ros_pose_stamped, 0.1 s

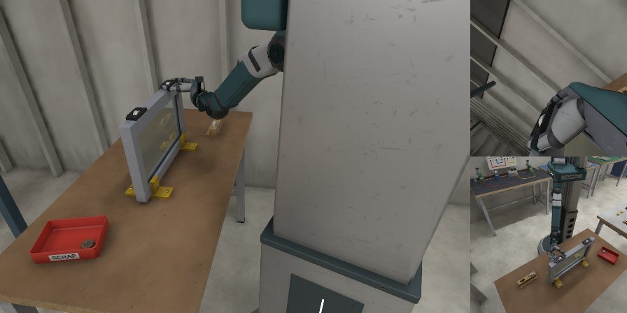R 280 693 994, -29 95 7, 96 29 -1, 48, tips 19 3 125, 17 86 126, 7 45 63. Base. Camera -528 -25 1343, 74 42 -53, 48 -88 -2
pose: {position: {x: 0.2798, y: 0.6935, z: 0.9943}, orientation: {x: -0.408, y: -0.546, z: -0.434, w: 0.589}}
gripper: {position: 0.0477}
thumb: {thumb_x: 0.0187, thumb_y: 0.0029, thumb_z: 0.1247}
index: {index_x: 0.0166, index_y: 0.0863, index_z: 0.1255}
middle: {middle_x: 0.0066, middle_y: 0.0448, middle_z: 0.0627}
base: {forward: 0.0000, left: 0.0000, turn_left: 0.000}

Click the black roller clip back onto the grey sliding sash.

pose: {position: {x: 0.2800, y: 0.6934, z: 0.9911}, orientation: {x: -0.409, y: -0.546, z: -0.433, w: 0.589}}
gripper: {position: 0.0490}
thumb: {thumb_x: 0.0188, thumb_y: 0.0009, thumb_z: 0.1247}
index: {index_x: 0.0167, index_y: 0.0884, index_z: 0.1255}
middle: {middle_x: 0.0066, middle_y: 0.0449, middle_z: 0.0627}
